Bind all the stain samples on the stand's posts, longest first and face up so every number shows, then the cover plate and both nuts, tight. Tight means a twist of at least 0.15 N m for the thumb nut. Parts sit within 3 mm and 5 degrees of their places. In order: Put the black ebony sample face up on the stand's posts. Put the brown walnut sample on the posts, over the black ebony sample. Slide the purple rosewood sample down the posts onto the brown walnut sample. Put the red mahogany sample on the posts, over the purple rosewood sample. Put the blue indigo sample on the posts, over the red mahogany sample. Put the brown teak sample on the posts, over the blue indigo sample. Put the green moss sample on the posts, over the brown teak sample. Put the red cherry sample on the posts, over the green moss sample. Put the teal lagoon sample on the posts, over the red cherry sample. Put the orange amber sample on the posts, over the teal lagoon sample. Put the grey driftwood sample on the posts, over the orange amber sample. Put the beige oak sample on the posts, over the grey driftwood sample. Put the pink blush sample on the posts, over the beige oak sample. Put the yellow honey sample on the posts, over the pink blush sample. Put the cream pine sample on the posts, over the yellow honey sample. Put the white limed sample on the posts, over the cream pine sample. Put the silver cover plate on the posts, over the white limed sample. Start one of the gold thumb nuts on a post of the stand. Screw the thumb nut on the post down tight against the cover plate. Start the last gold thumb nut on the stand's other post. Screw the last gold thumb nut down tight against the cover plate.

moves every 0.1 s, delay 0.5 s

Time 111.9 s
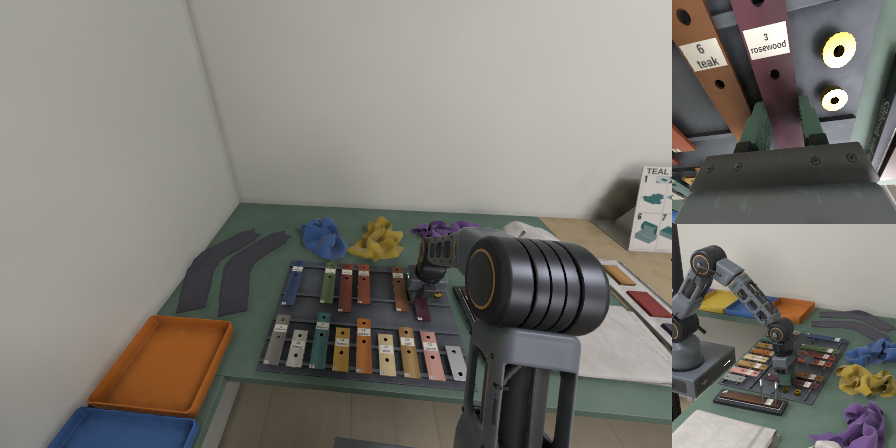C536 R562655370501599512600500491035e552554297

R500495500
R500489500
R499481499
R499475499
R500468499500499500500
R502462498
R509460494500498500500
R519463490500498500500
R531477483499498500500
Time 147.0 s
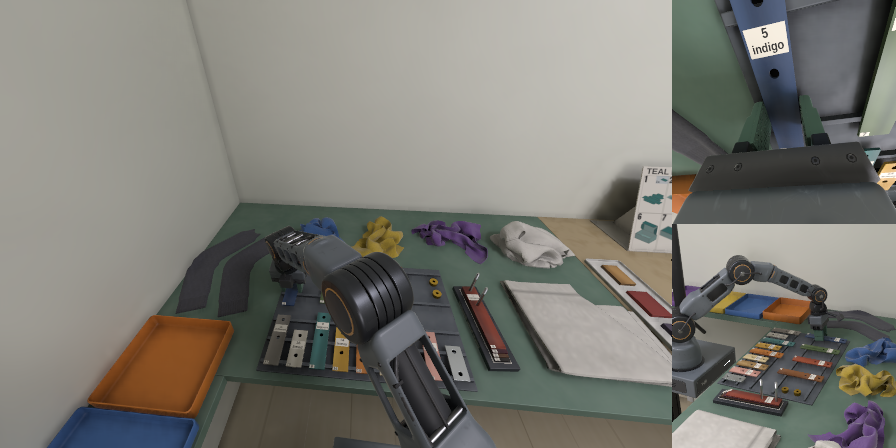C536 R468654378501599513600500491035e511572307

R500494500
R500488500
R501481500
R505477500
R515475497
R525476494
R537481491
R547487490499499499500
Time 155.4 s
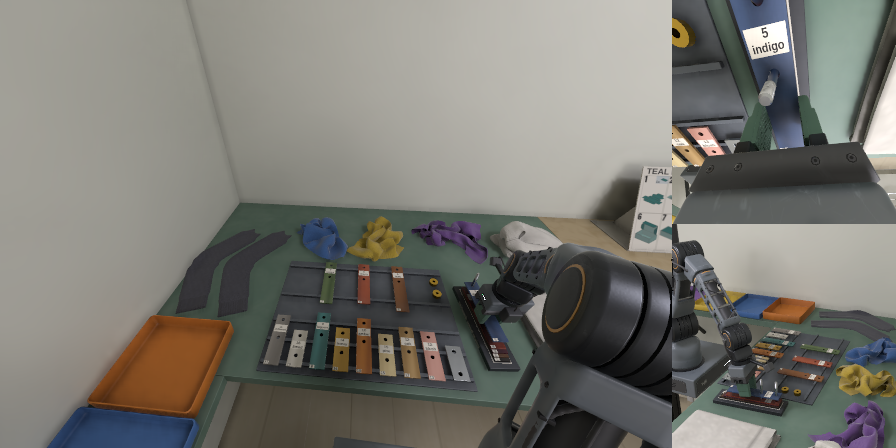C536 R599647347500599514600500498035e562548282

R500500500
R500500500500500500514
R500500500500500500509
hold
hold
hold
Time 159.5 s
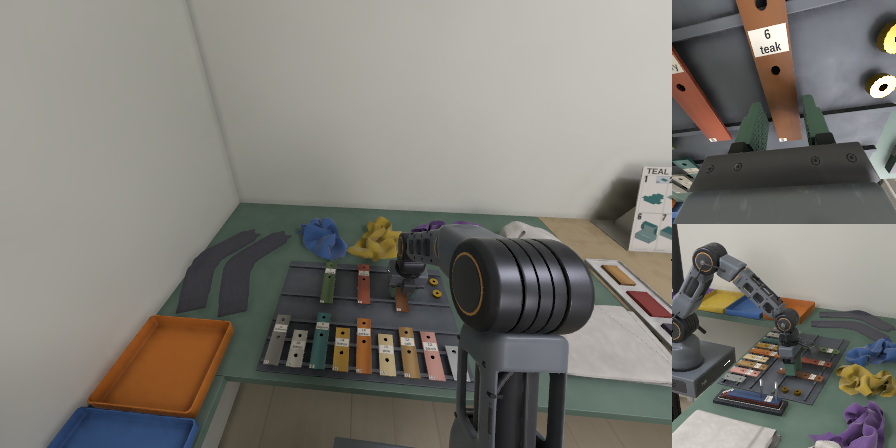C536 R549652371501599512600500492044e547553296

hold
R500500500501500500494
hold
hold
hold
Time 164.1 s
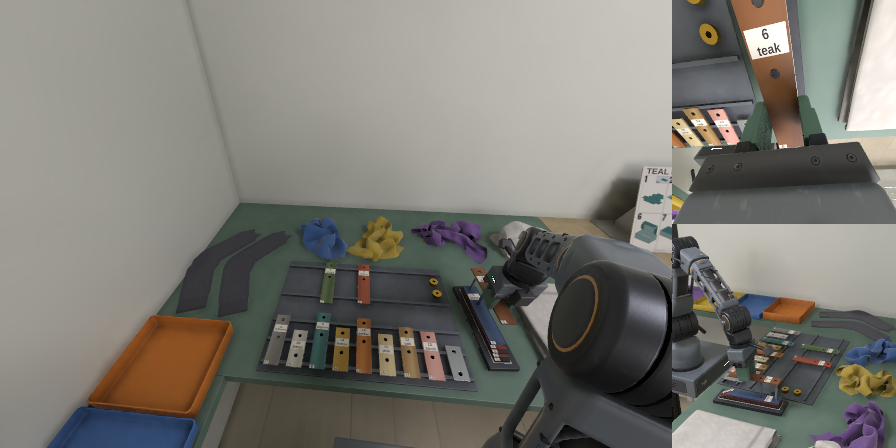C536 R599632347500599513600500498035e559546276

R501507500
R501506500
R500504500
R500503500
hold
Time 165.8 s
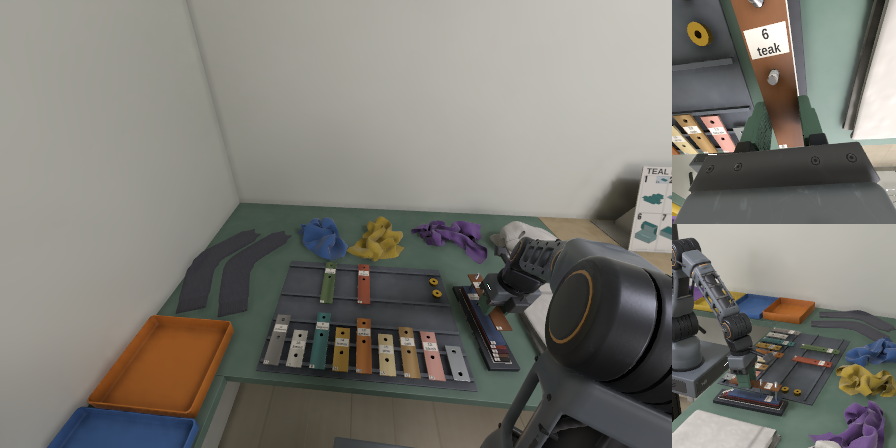C536 R599638348500599513600501498035e560547279

hold
R501500500
hold
R500501500
R499502501
hold
R499501500
hold
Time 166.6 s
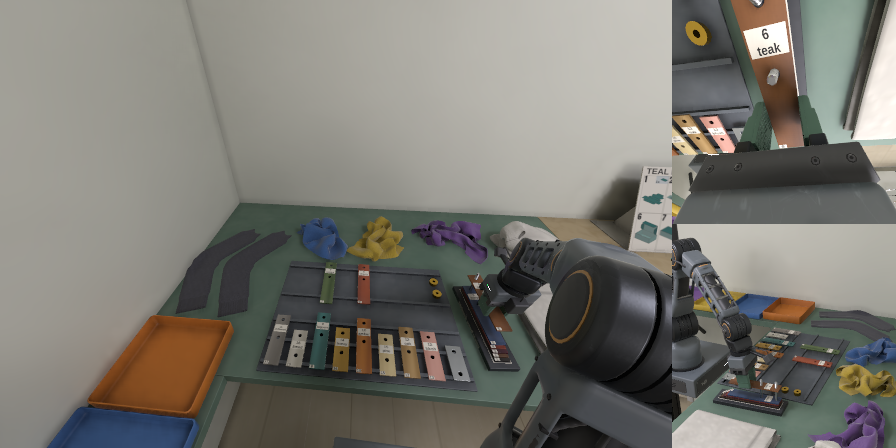C536 R599638347500599513600500498035e560547279

hold
hold
R500502500
R500504500
R500507500
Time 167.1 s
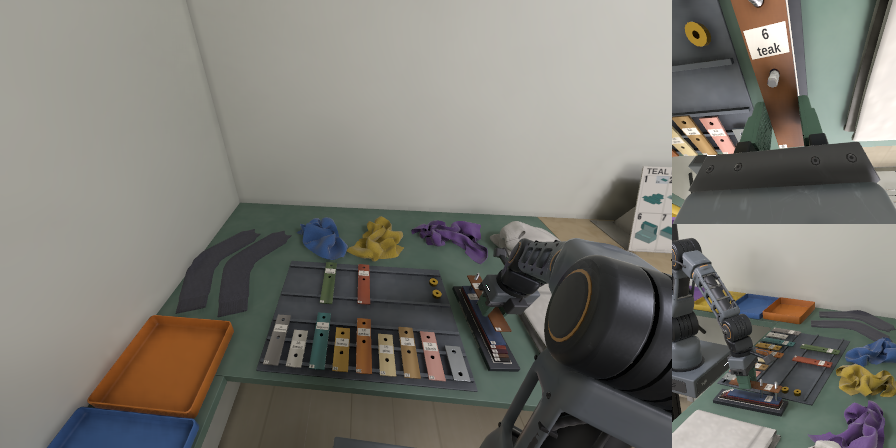C536 R599639348500599513600501498035e560547279

R501509500
R501512500
R500513501
R499512501
R500509500
R500507500
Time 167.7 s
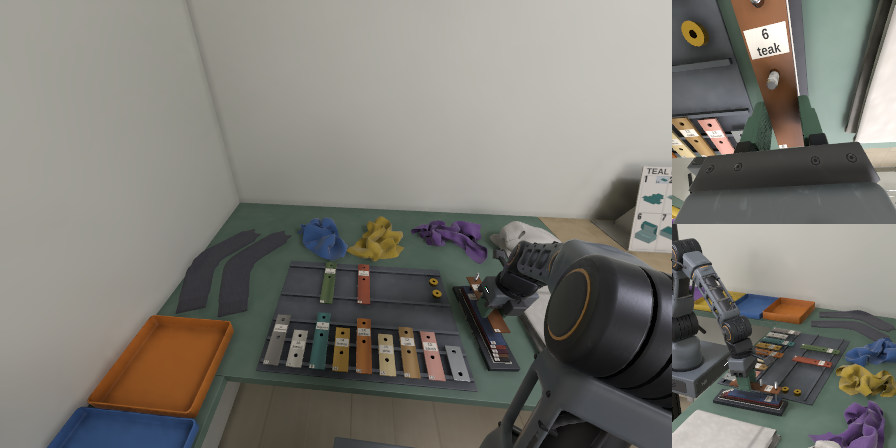C536 R599641347500599513600500498035e561547280

R500505500
hold
hold
R500500500
hold
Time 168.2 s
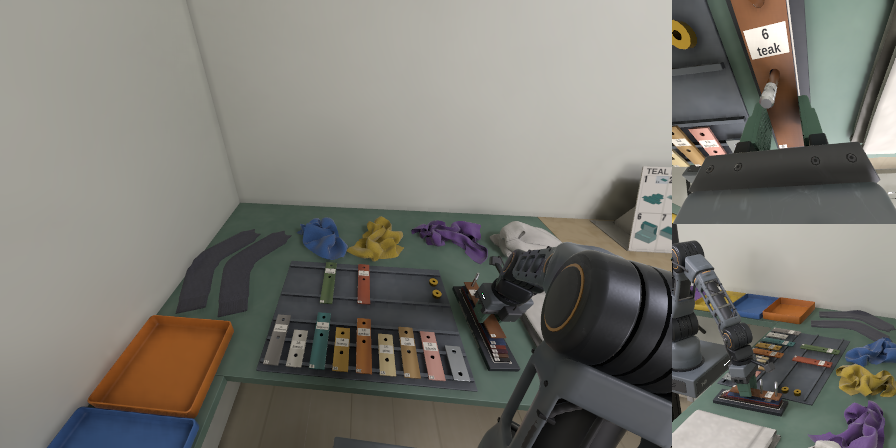C536 R599647348500599513600500498035e562549282

R500500500500500500514
R500500500500500500509
hold
hold
hold
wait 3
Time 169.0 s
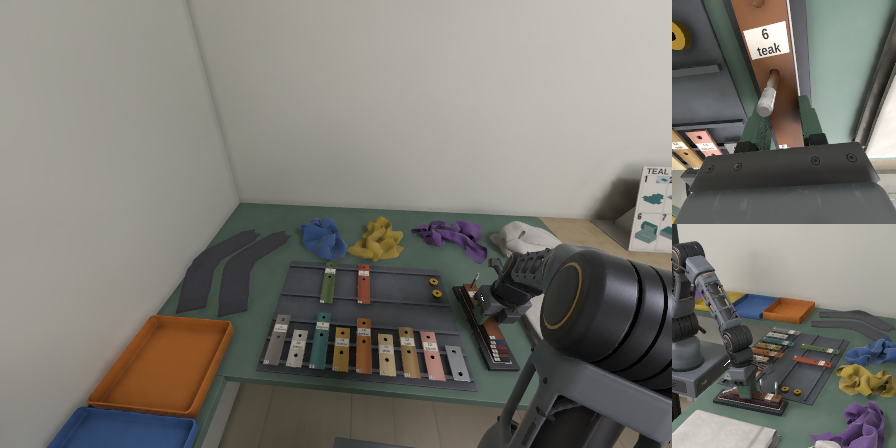C536 R599648348500599513600501498035e563549283

R501493499
R500486499
R494480498
R486479498
R472484498
R460491501
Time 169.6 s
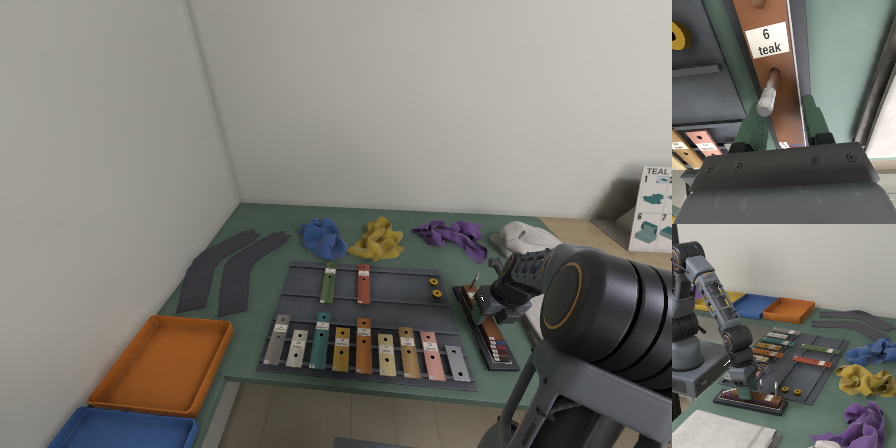C536 R599648348500599513600501498044e563549283

R452497506
R450500511
R449503515500501500500
R449505516
R448504517500501500500
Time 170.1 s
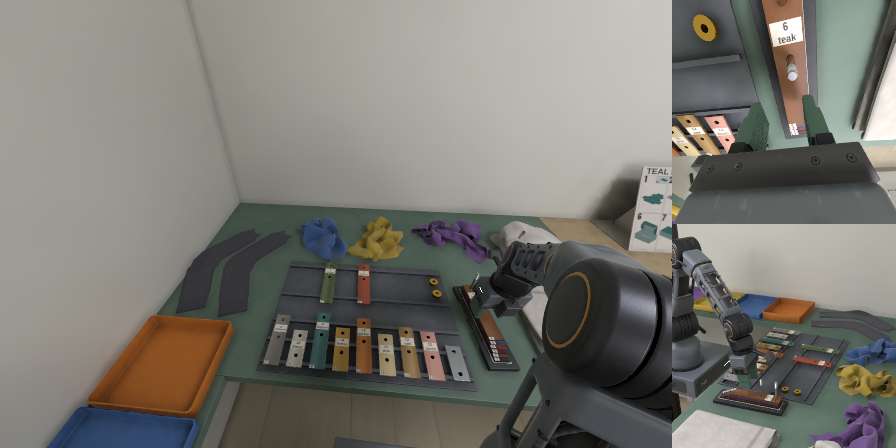C536 R593639347500599513600500498044e557546277

R447501517500501501500
R448500516500501501500
R449501516500501501500
R449502517500501501500
R449503517500501500500
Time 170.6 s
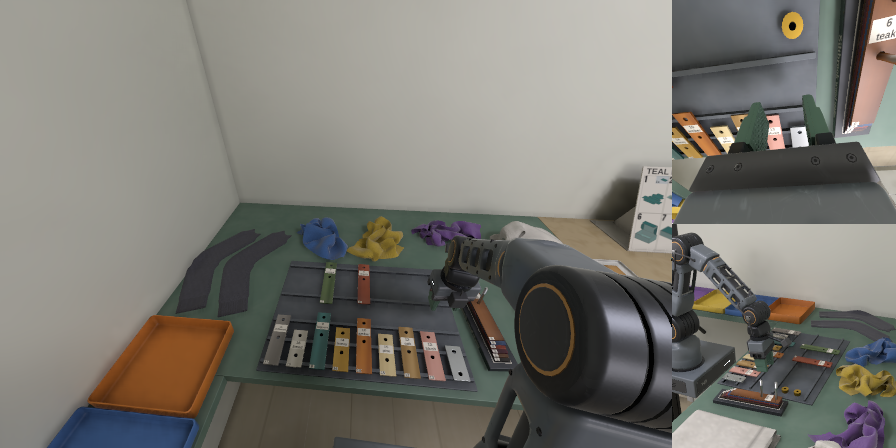C536 R567639352501599513600500497044e550545276

R449504518500502500500
R448505518
R449504518500501501500
R450503517
R453504517500501501500
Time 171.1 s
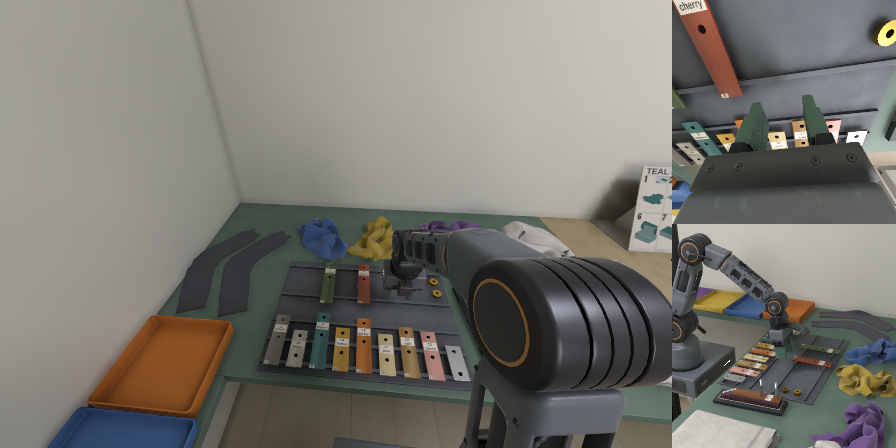C536 R537640362501599513600500494044e542547284

R456507516
R464510513
R473513509
R484514506
R492513503
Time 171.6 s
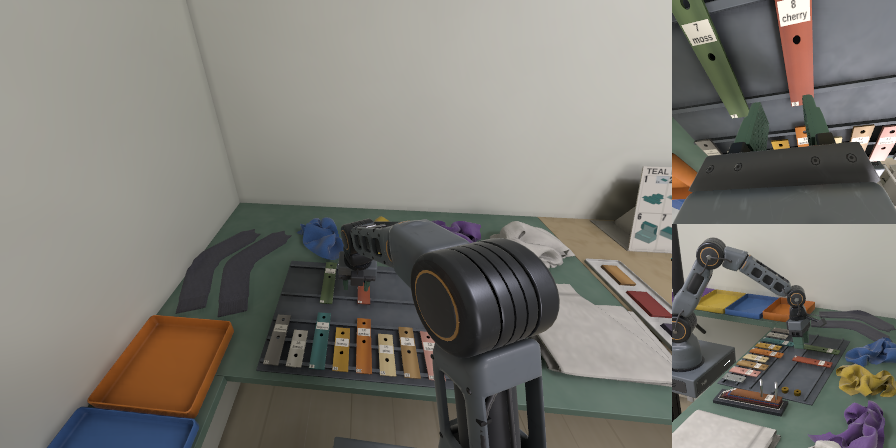C536 R513642370501599512600500492044e534552293

R497508501
hold
hold
hold
R501503500
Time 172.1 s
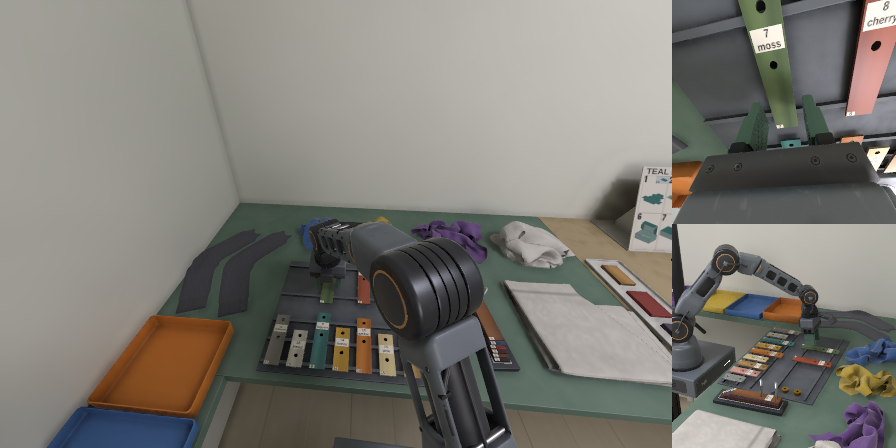C536 R495648376501599512600500492044e525560301

R501506500
R500508500
R500509500
R500508499
R501506499500501500500
R500504500
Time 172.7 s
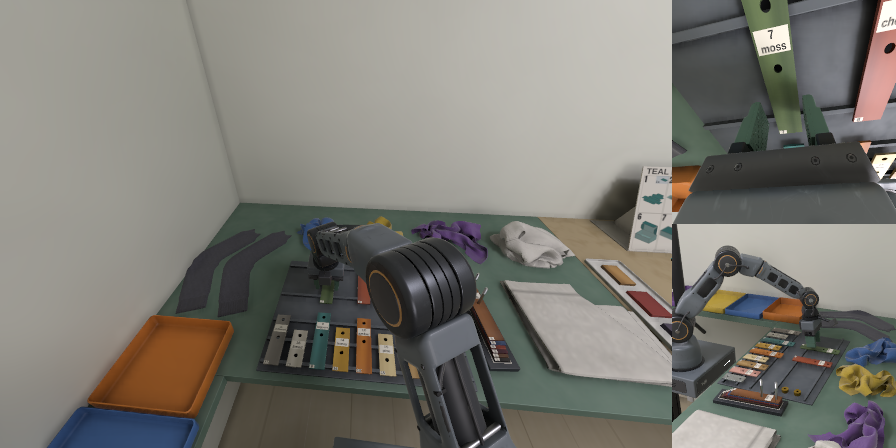C536 R495649376501599512600500492044e525560302

R500503500
hold
hold
R500500500500500500494
hold
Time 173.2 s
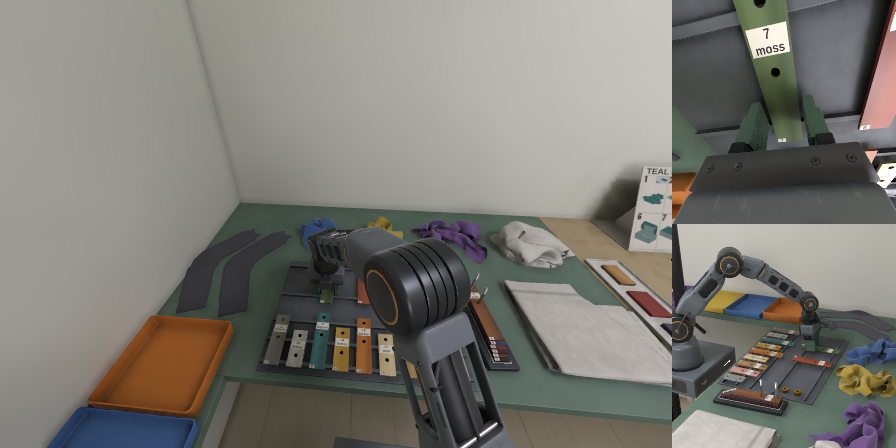C536 R495654376501599512600500491044e524561303

hold
R500499500500500500494
R501499500500500500494
hold
R500500500500500500494
hold
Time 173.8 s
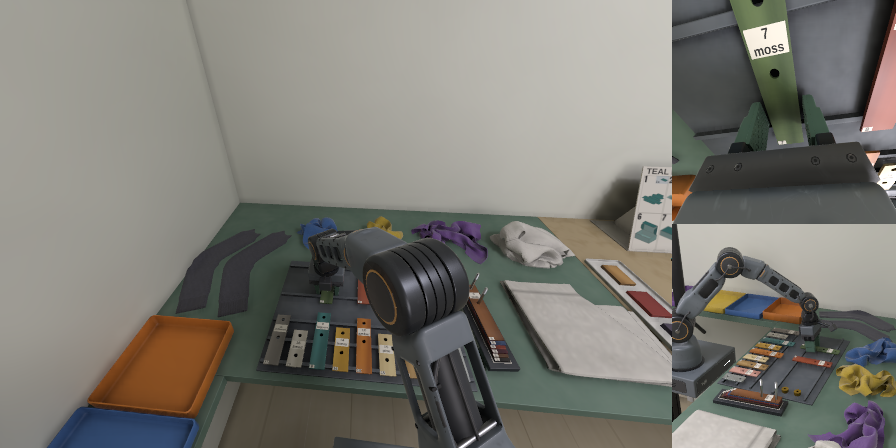C536 R495654376501599512600500491041e524562303

hold
hold
R500494500
R500488499
R501481499
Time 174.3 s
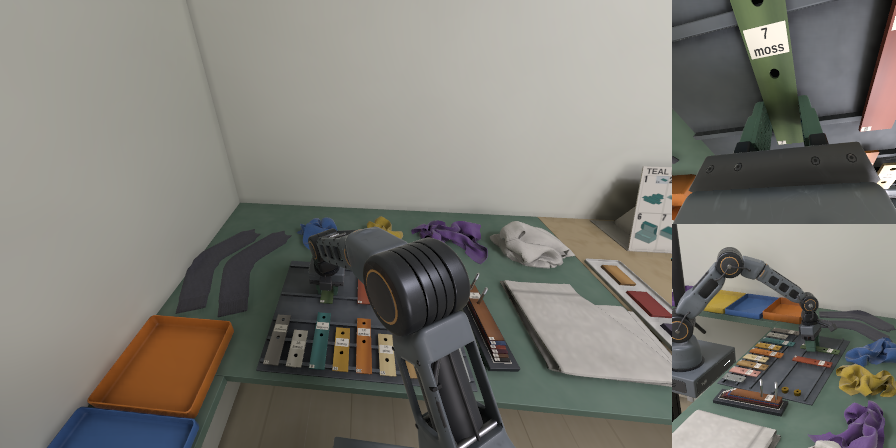C536 R495654376501599512600500491035e524562303

R503476498
R512474496
R523475493
R535481491500499500500
R543487490
R549492490500499500500
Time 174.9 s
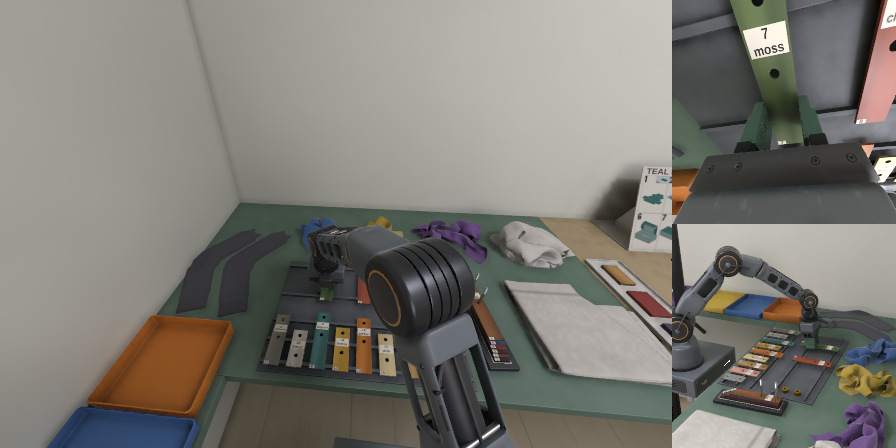C536 R495650376501599512600500491035e525560301

R551494489
R550493487500499499500
R549491484499499499500
R548492484499499499500
R548493486500499500500
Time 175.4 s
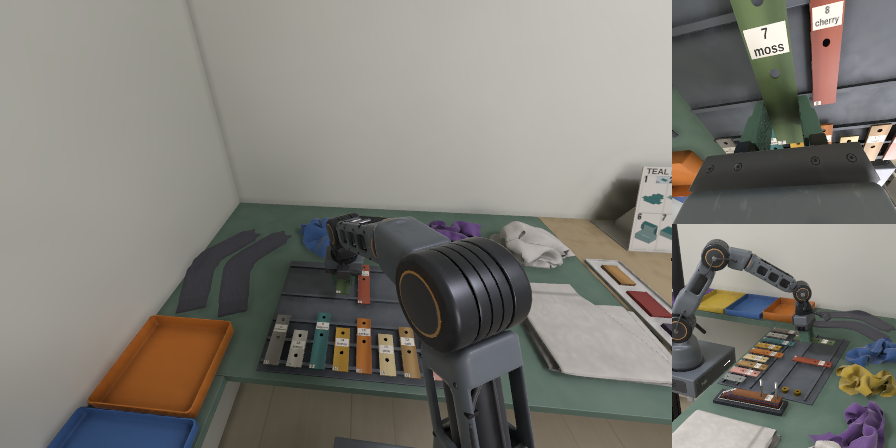C536 R509639372500599513600501492035e533553293

R549494487500498500500
R549494487
R548493487499499499500
R548491486
R547492485500499499500
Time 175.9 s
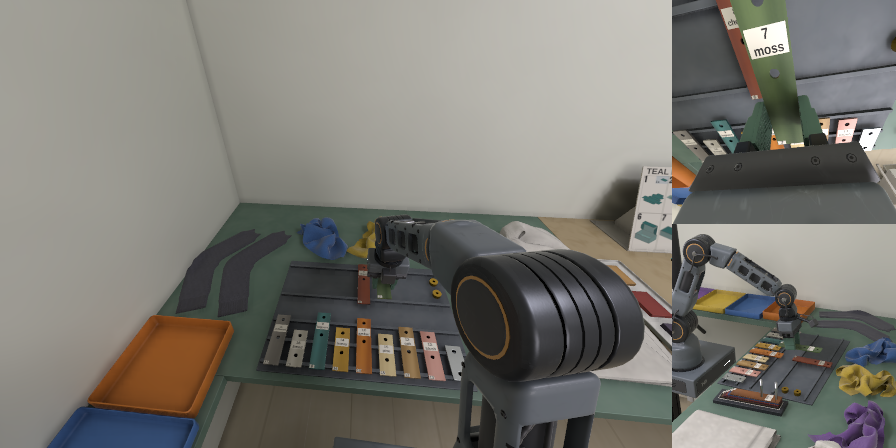C536 R535635365500599512600500494035e543547283

R547495486
R548497487500499500500
R549498489499499500500
R545498489
R540498490
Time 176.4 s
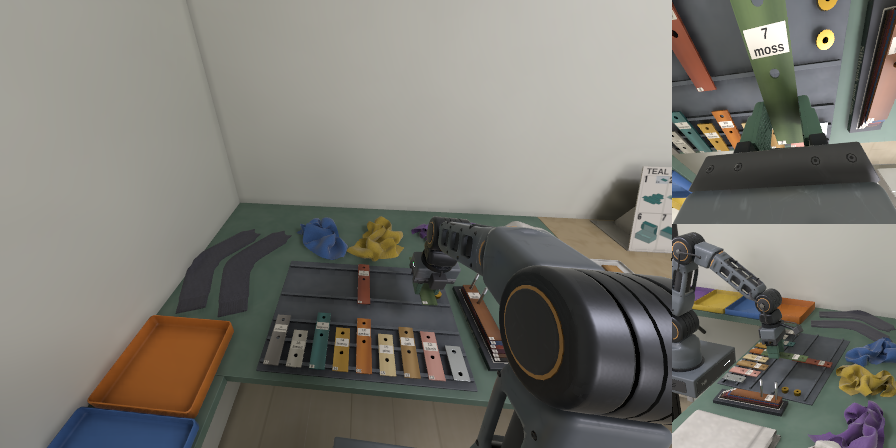C536 R561631357500599512600501496035e549545276

R534500492500500499500
R527501494
R517504496
R509506497
R504506499
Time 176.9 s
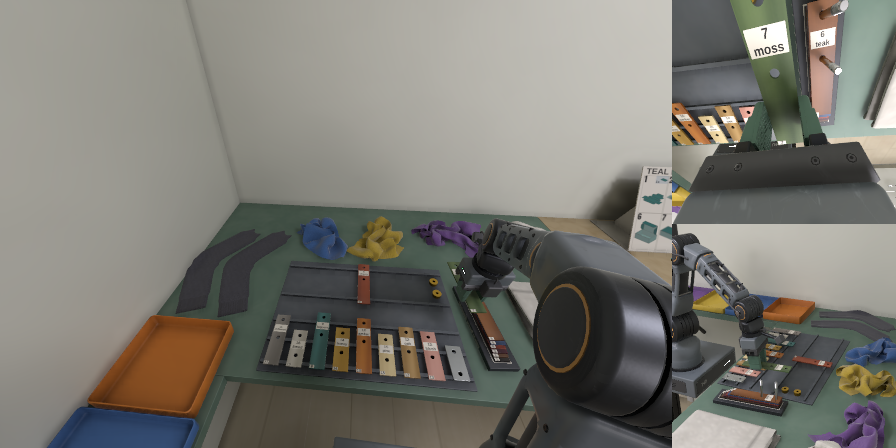C536 R586629351499599512600501498035e554545274

R502504501
R501502501
hold
hold
R500501499
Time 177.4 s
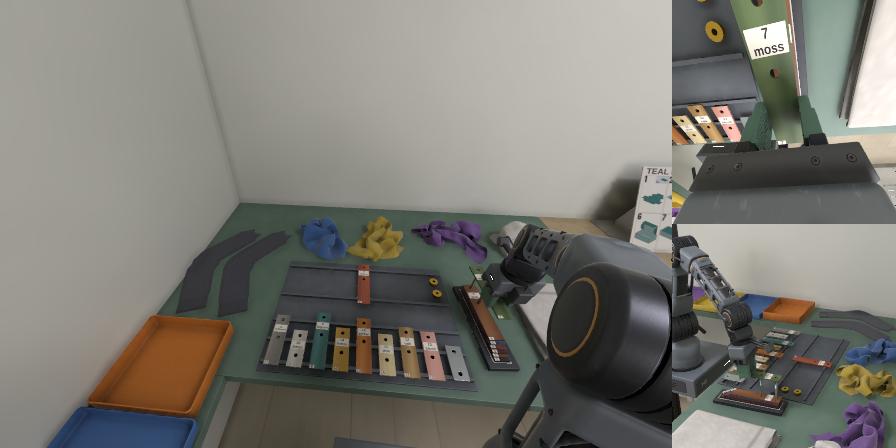C536 R598630347500599512600500498035e558545276

hold
R500502499
R500504500
R501505501
R501506501
R500508500
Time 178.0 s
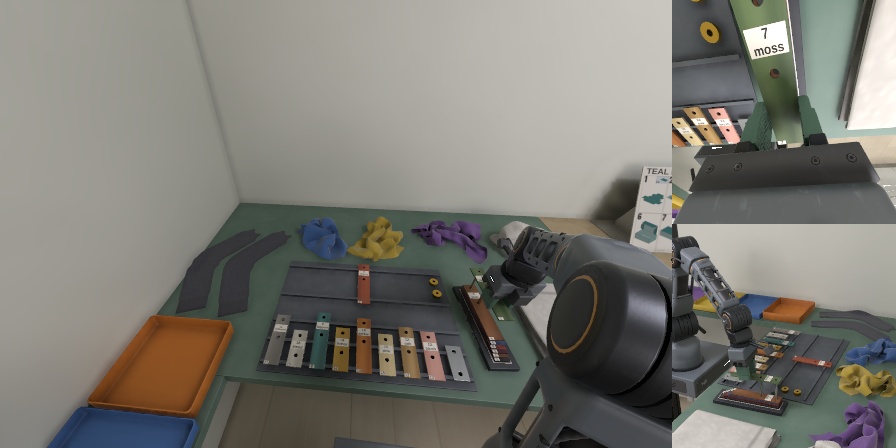C536 R599632347500599512600500498035e558546276

R500507500
R500506500
R500505500
R500504499
R500503499
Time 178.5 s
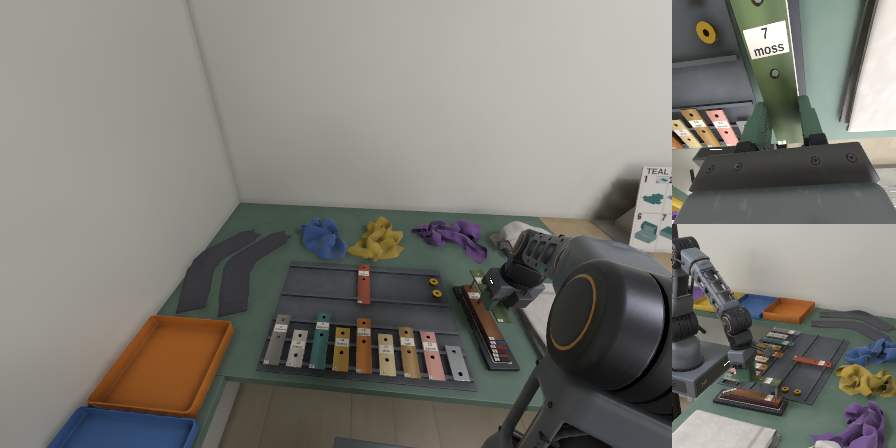C536 R599634347500599512600500498035e559546277

hold
hold
hold
R501501500
R501502500
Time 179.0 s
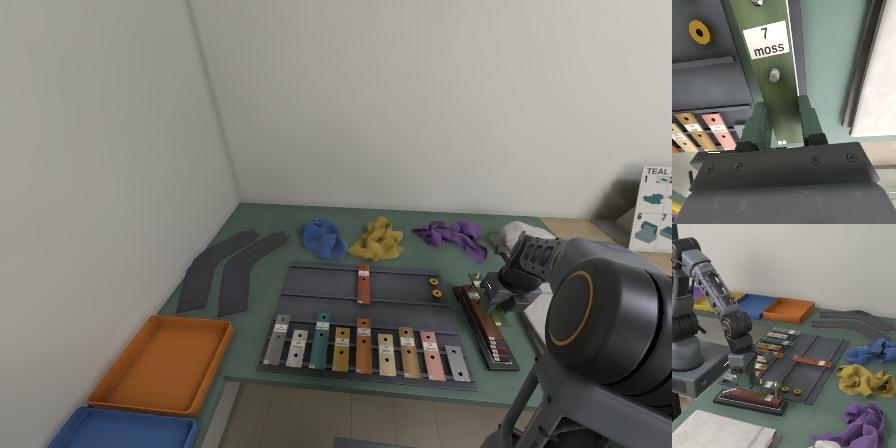C536 R599637347500599512600500498035e560547278

R501502501
hold
R500501500
hold
hold
R500500499
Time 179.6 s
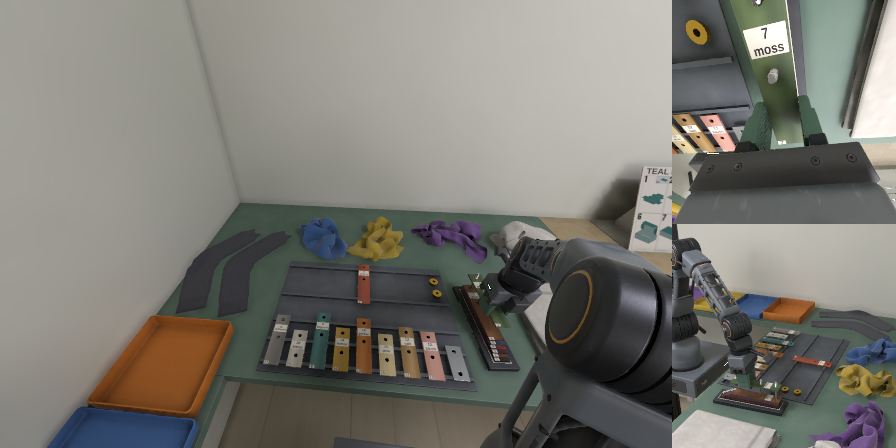C536 R599638347500599512600500498035e560547278

hold
R501500499
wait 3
R500501500
hold
R500502500
hold
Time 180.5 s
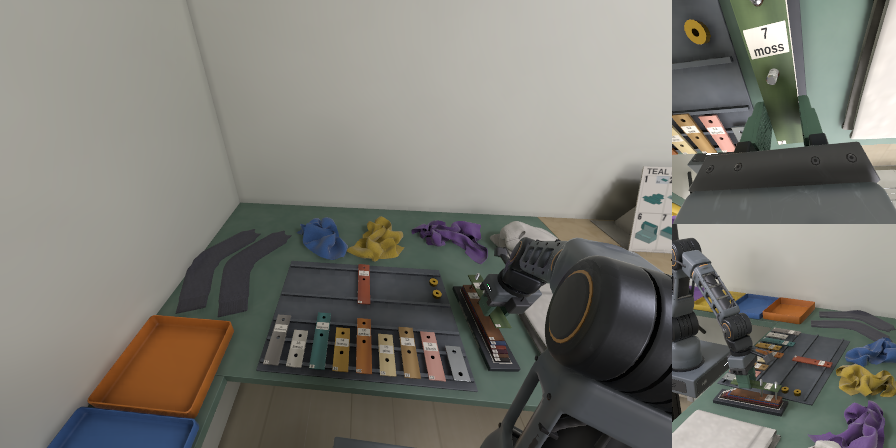C536 R599638347500599512600500498035e560547279

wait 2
R500502500
R501504500
R501507500
R501508499
R501510500
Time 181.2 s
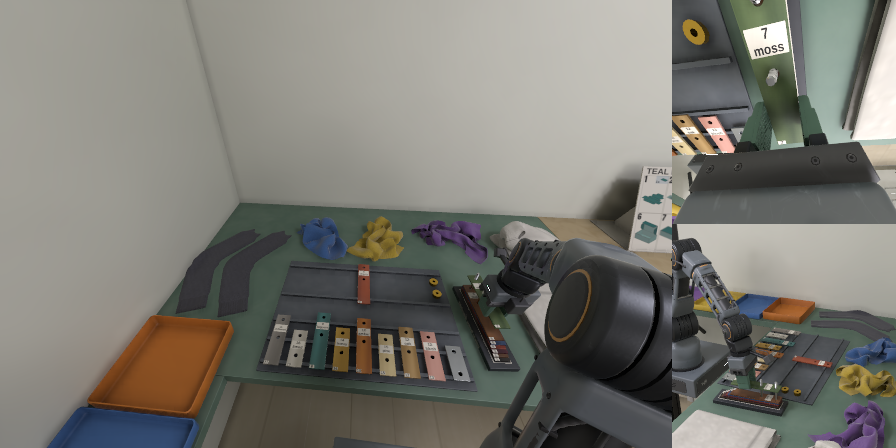C536 R599639347500599512600500498035e560547279

R501511500
R501511500
R500509500
R500507500
R500506501
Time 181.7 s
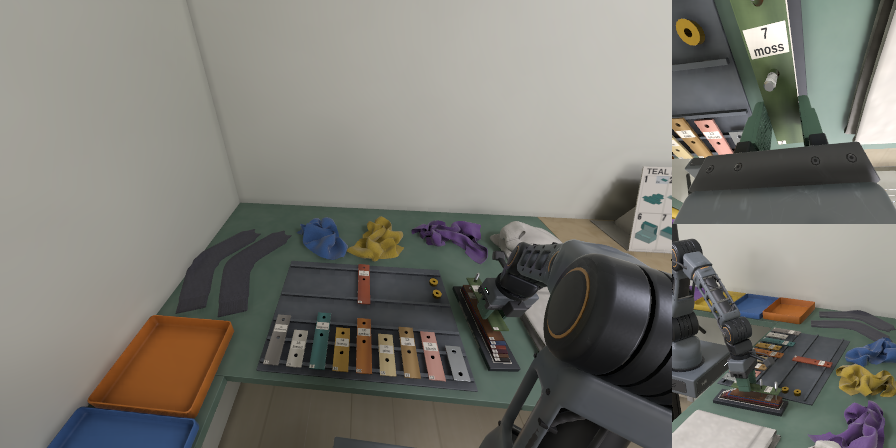C536 R599642347500599513600500498035e561547280

hold
R500501500
hold
R500500500
R500500500500500500514
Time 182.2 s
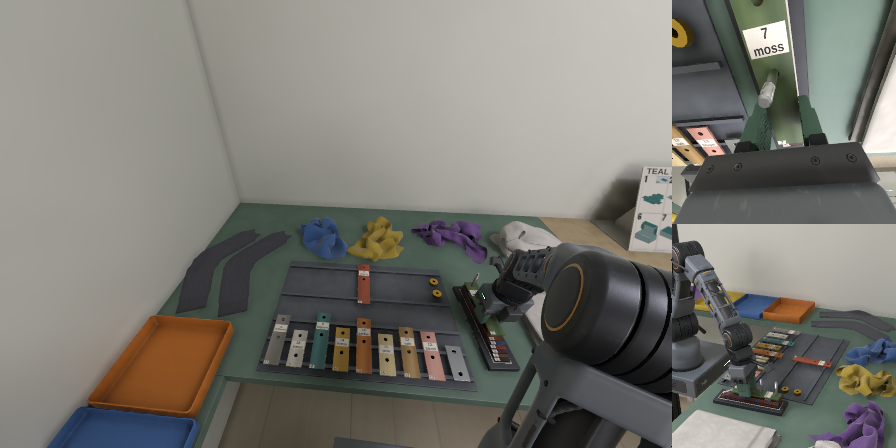C536 R599647347500599512600500498035e562548282

R500500500500500500509
hold
hold
hold
hold
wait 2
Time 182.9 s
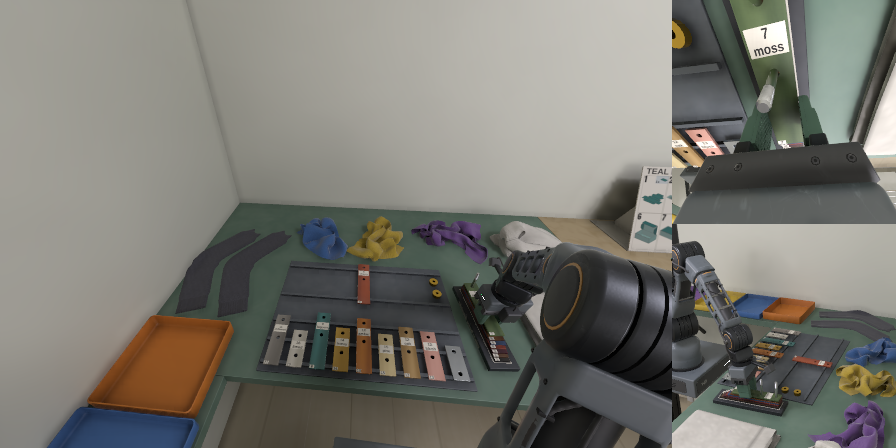C536 R599647347500599512600500498039e562549283

hold
R501494500
R500487499
R495481498
R487480498
R474484499
R463491501
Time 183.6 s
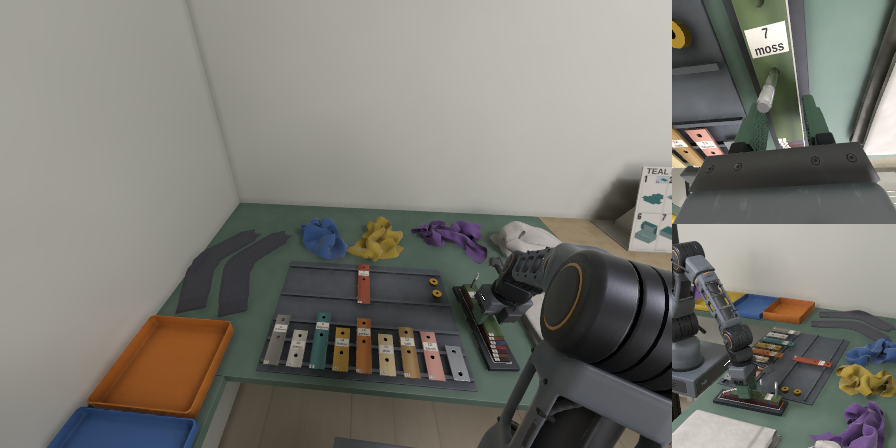C536 R599647347500599512600500498044e562549282

R455498507
R452503513500501500500
R451505517500502501500
R451504520500502501500
R451503522
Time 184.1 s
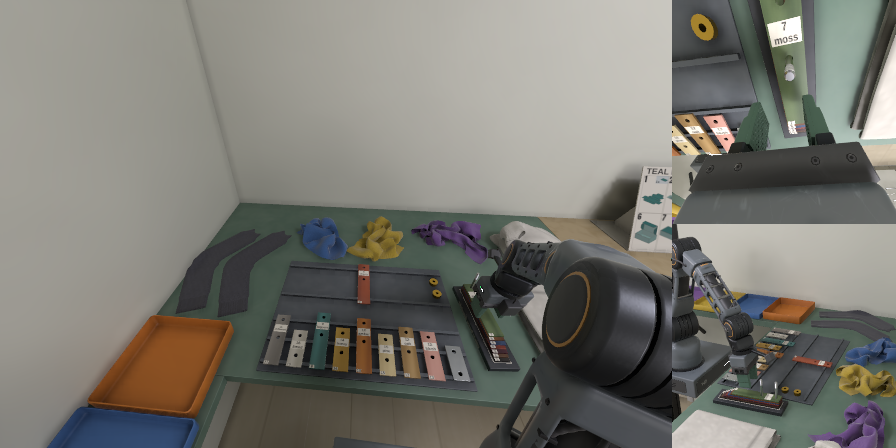C536 R593639347500599512600500498044e558546277

R451502522500501500500
R451502522501502500500
R450504522
R451505521500502501500
R454506518
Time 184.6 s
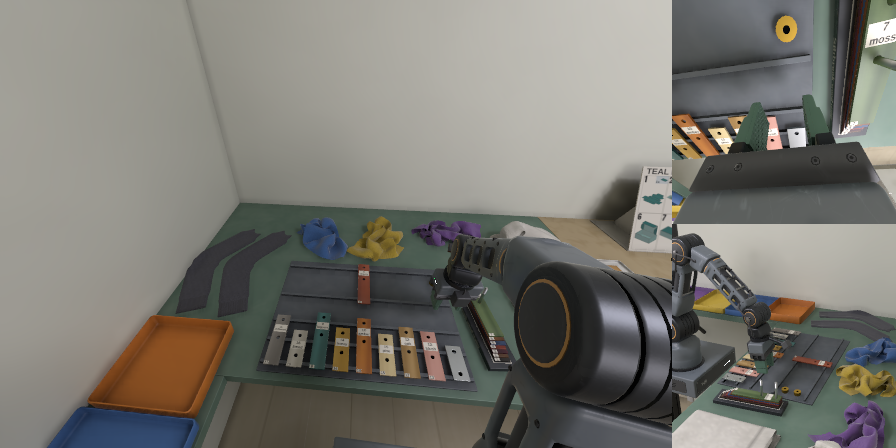C536 R569639354501599512600500496044e551545278

R456505518501501501500
R459504517501501500500
R467509515
R477514512
R487516508500500501500
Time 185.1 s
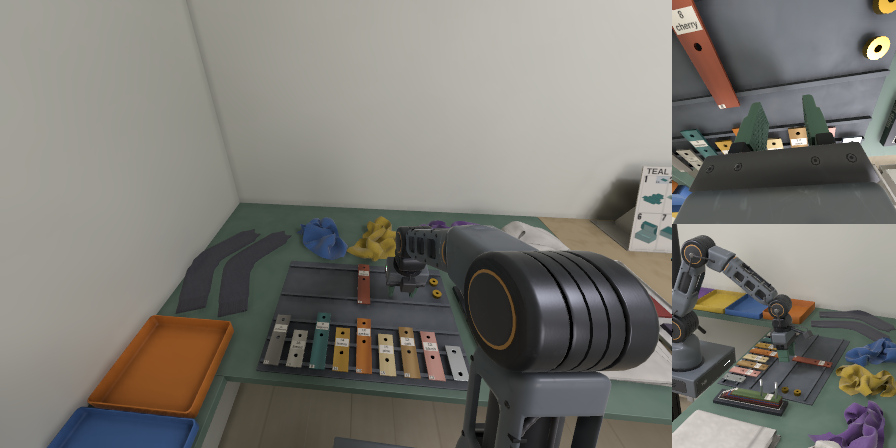C536 R543641365501599512600499493044e544548286

R494514504
R499508501
hold
R500500500
hold
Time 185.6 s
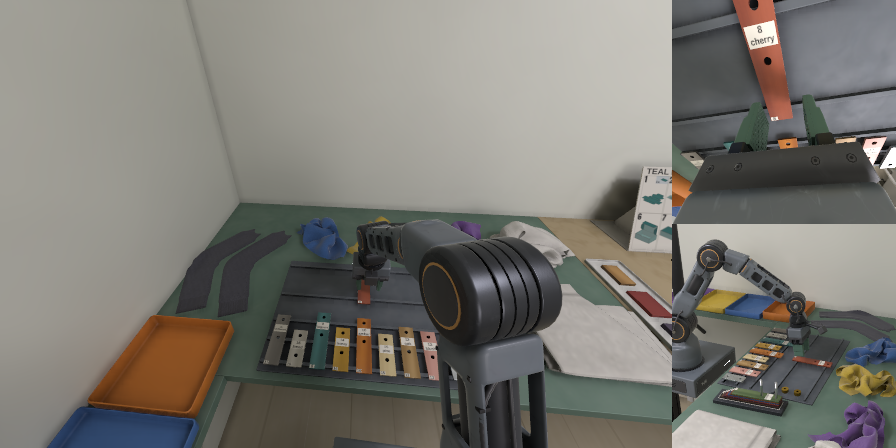C536 R524645373502599512600499491044e537553295

hold
R500502500
R499505500
R499508500
R499509500
R500509500
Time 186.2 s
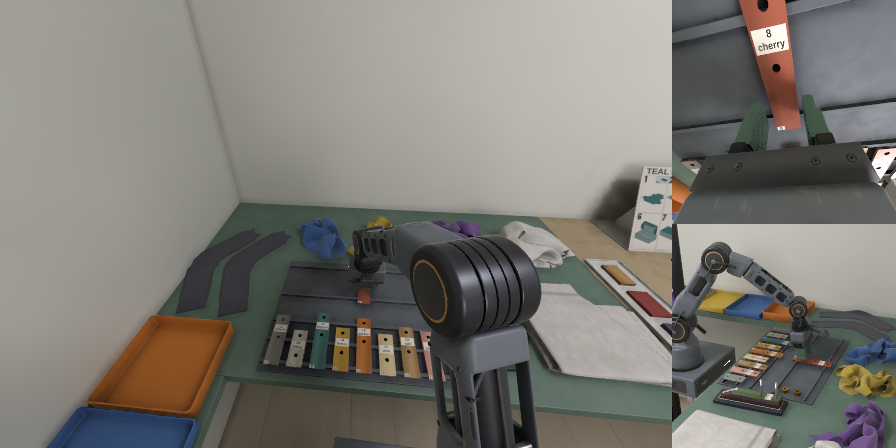C536 R522649374501599512600500491044e536555297

R501507500
R501504500
R500502500
R500501500
hold
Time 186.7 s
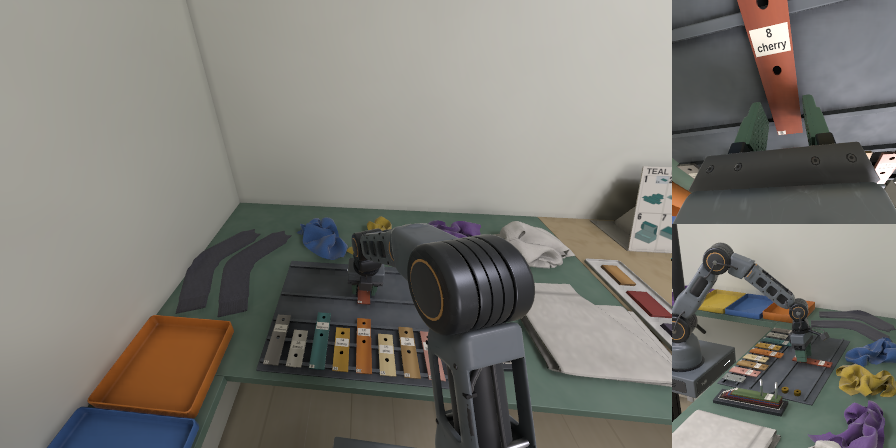C536 R522652374501599512600500491044e536556299

R500500500501500500494
R500500500
hold
hold
R500500500499500500494
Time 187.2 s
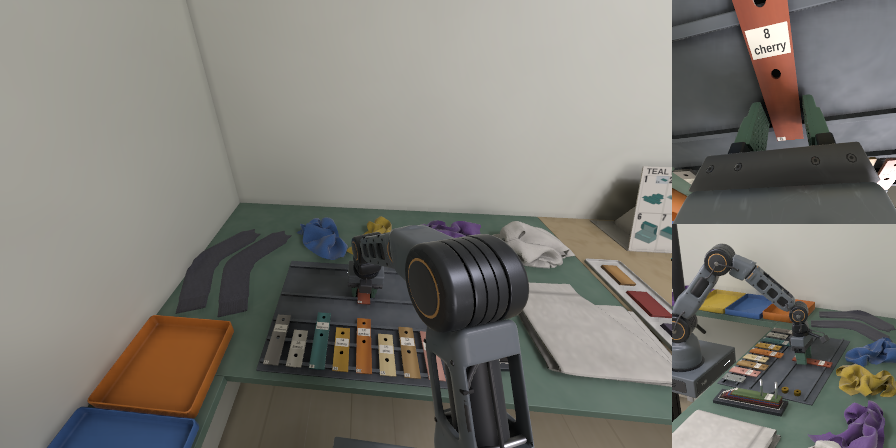C536 R522654374501599512600500491044e536556300

hold
R500500500500500500494
hold
R500500500500500500494
hold
